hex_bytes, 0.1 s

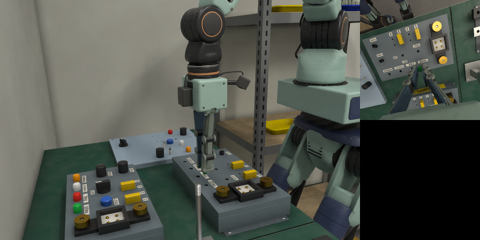R 45 266 599, 1 100 1, 33 0 -95, 14. Base. Camera 348, -1 28 96, 100 3 0

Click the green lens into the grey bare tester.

7FA82C82D800800800FFF800800800
